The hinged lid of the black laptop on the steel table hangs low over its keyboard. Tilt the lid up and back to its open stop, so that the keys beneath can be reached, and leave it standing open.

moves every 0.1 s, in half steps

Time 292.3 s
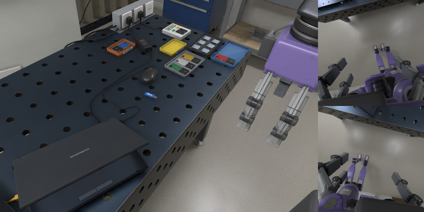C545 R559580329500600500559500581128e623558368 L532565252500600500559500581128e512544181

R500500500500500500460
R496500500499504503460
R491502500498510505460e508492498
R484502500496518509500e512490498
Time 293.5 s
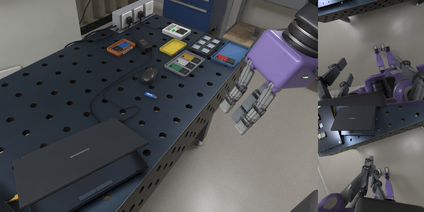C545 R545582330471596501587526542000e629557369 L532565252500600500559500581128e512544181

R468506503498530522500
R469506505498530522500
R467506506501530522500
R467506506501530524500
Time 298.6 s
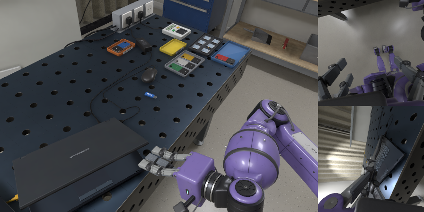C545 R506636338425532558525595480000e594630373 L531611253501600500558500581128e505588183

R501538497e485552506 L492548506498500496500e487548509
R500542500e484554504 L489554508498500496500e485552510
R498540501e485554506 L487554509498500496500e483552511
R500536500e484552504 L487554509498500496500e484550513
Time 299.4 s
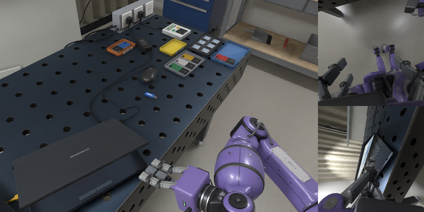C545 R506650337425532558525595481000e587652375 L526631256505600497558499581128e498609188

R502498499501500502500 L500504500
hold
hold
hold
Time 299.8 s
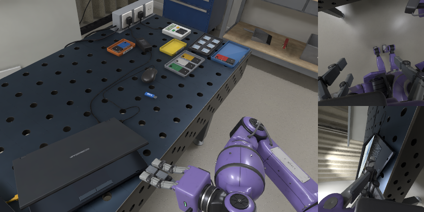C545 R506649337425531558524595481000e587652375 L526631256505600497558499581128e498609188

L500502500
hold
hold
hold
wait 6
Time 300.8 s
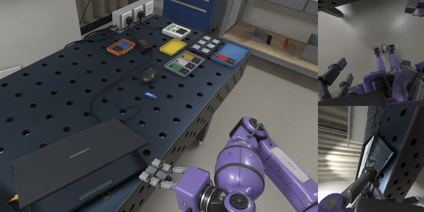C545 R506649337425531558524595481000e587652375 L526631256505600497558499581128e498610188

hold
hold
hold
hold
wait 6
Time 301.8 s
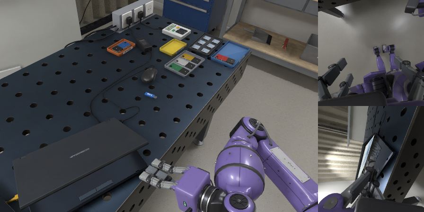C545 R506649337425531558524595481000e587652375 L526631256505600497558499581128e498610188

hold
hold
hold
hold
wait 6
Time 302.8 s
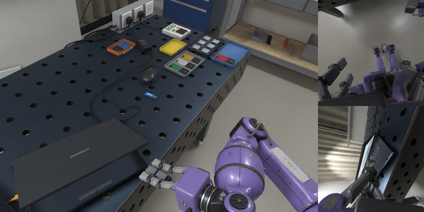C545 R506649337425531558524595481000e587652375 L526631256505600497558499581128e498610188

hold
hold
hold
hold
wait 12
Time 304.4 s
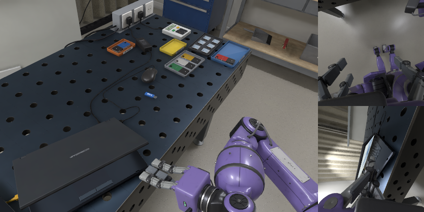C545 R506649337425531558524595481000e587652375 L526631256505600497558499581128e498610188

hold
hold
hold
hold
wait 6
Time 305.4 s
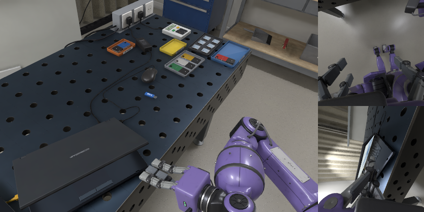C545 R506649337425531558524595481000e587652375 L526631256505600497558499581128e498610188

hold
hold
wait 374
R487504505
R473508512
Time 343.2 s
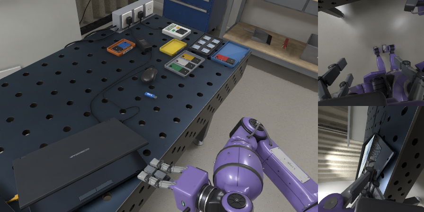C545 R504650338425531558524595481000e586653375 L527631256505600497558499581128e498610188

R454512520500502500500e497496499
R441512529
R438508533500502500500
R444506532500502500500
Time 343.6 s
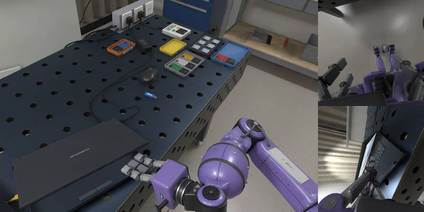C545 R492652344426531560524595480000e585653374 L526631256505600497558499581128e498610188

R459492529501502502500e490510494
R472482524500502500500e494504497
R482472521e496496497
R485466519501500502500e496498497
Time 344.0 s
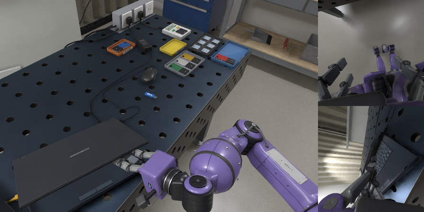C545 R486648349427531561524595480000e583654373 L527631256505600497558499581128e498609188

R484458525e496496497
R480456531503498501500e500496500
R474448541504496503500e500498500
R471446547e500500500
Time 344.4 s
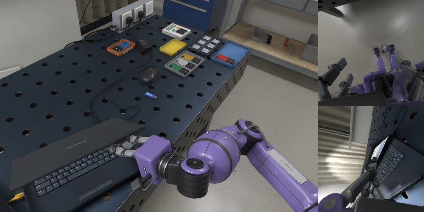C545 R482638355426530560523595481000e582653373 L527631256505600497558499581128e498610188

R466446552502498504500e496500497
R463448558502498504500e496496497
R462454561504496503500e494500497
R460460562505496504500e491506496
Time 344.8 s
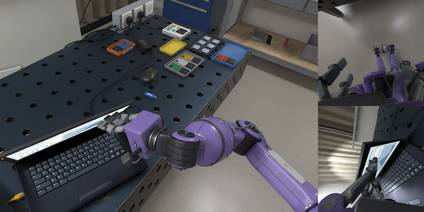C545 R475629365424529559523596483000e581653372 L527631256505600497558499581128e498610188

R458468565e490504494
R457476568502498504500
R456484571502496504500e494502497
R454492572504496503500e490508494
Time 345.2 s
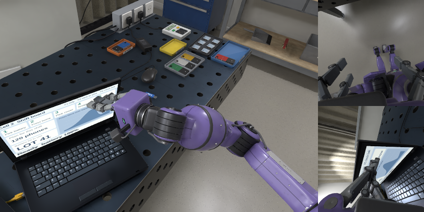C545 R465622379422526557521596485000e579653371 L527631256505600497558499581128e498610188

R453500573504498503500
R498502501500500500500
hold
hold
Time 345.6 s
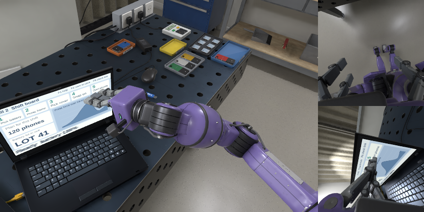C545 R464622381422526557521597485000e578653370 L527631256505600497558499581128e498610188

hold
hold
R500500500
hold
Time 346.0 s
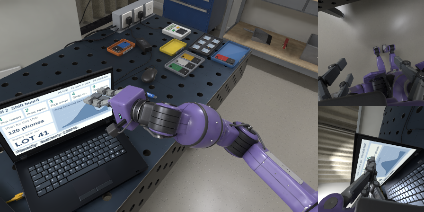C545 R463622381422526556522596485000e578653370 L526631256505600497558499581128e498610188

hold
hold
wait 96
R495500507
R490502515501500502500
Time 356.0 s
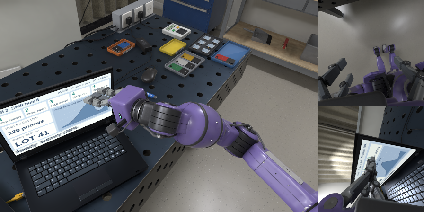C545 R463622382422526557521597485000e578653370 L527631256505600497558499581128e498610188

R485504524502498504500
R480504531502498504500
R476506540502498504500
R470514550503498505500
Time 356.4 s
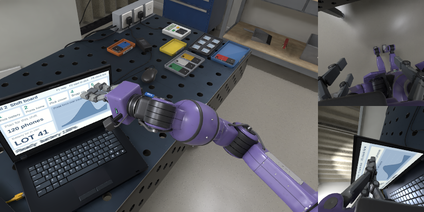C545 R459623388420523556519597487000e577654370 L527631256505600497558499581128e498610188

R466522556503498505500
R465528557502498504500
R466532556502496504500
R467536554503496505500
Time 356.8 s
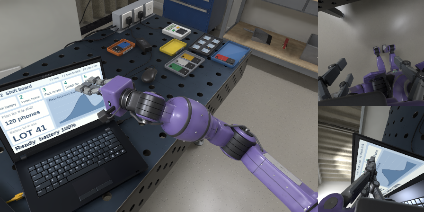C545 R452626399418519554516598489000e576656369 L527631256505600497558499581128e498610188

R469542553502498504500
R472544549502498504500
R475544543
R479542536501498502500
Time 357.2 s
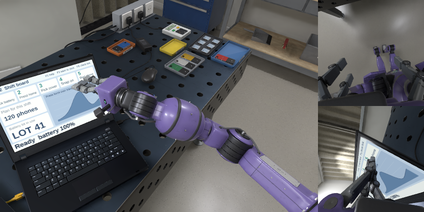C545 R446634409417516553513599492000e574658367 L527631256505600497558499581128e498610188

R482538530
R486536525501498502500
R488532520
R491528518
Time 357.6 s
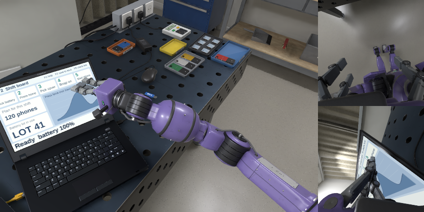C545 R443640414416514552512599493000e572661366 L527631256505600497558499581128e498610188

R495520512
R497512506498500501500
R498510505
hold
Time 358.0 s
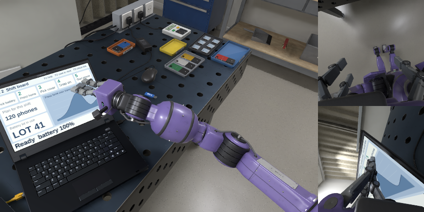C545 R442643416415513552511599493000e572661366 L527631256505600497558499581128e498610188

hold
hold
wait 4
R499508503
R502502499
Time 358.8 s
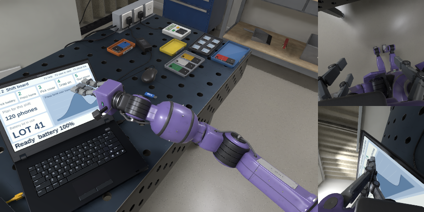C545 R442643416415513552511599493000e572661366 L527631256505600497558499581128e498610188

R508494494499500498540
R521476480499500498540
R538456464498500501540
R553448456498500501540
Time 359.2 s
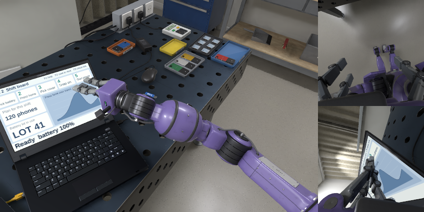C545 R447638411416514552512599493003e576661369 L526631256506600497558499581128e498610188

R563450453500498500540
R569454452500498500540
R573458454500500500540
R575460453500500500540
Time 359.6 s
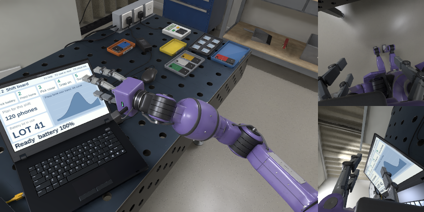C545 R462628401415513552511599493076e587660376 L526631256506600497558499581128e498610188

R578464454499500498540
R580466455499500498533
R580466455
R581470457
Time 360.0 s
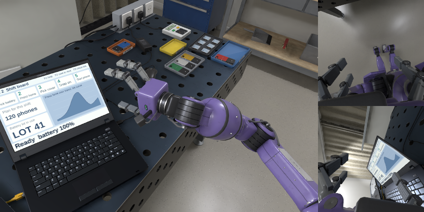C545 R479620391416514552511599493128e599658380 L526631256506600497558499581128e498610188

R582472459
R580474460
R575476462
R557484470
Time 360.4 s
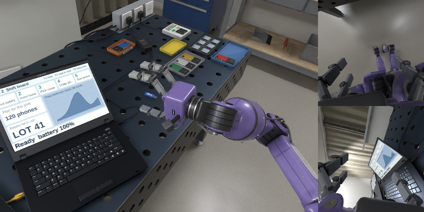C545 R497615382415513552511599493128e610654383 L527631256506600497558499581128e498610188

R535490481
R516494492
hold
hold
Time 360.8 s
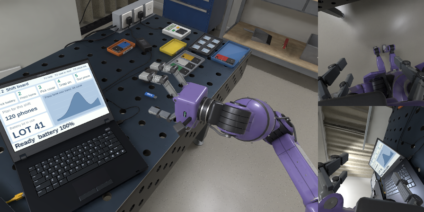C545 R501613380415514552512599493128e613653384 L526631256505600497558499581128e498610188

hold
hold
hold
hold
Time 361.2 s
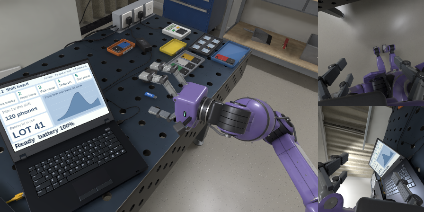C545 R501613380416514552512599493128e613653384 L526631256505600497558499581128e498610188

hold
hold
hold
hold
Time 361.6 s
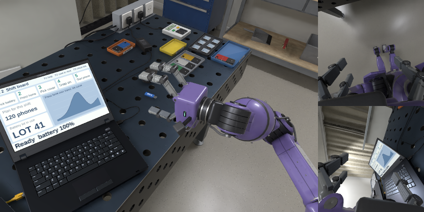C545 R501613380416514552512599493128e613653384 L526631256505600497558499581128e498610188

done
